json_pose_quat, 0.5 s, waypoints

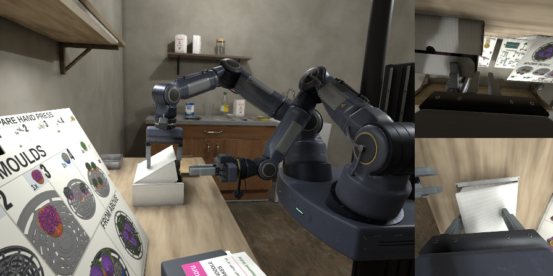R 554 -133 110, 3 1 -100, 100 6 3, 82. L 462 -59 113, 100 6 -2, -6 100 0, 18. Base. Camera 515 718 346, -11 -98 -17, -99 11 3
{"right": {"position": [0.554, -0.133, 0.110], "rotation": [0.007, 0.684, 0.729, 0.014], "gripper": 0.082}, "left": {"position": [0.462, -0.059, 0.113], "rotation": [0.700, -0.024, 0.714, 0.022], "gripper": 0.018}, "base": [0.000, 0.000, 0.000]}

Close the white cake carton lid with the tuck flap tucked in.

{"right": {"position": [0.553, -0.133, 0.105], "rotation": [0.020, 0.684, 0.729, 0.024], "gripper": 0.081}, "left": {"position": [0.463, -0.058, 0.113]}}
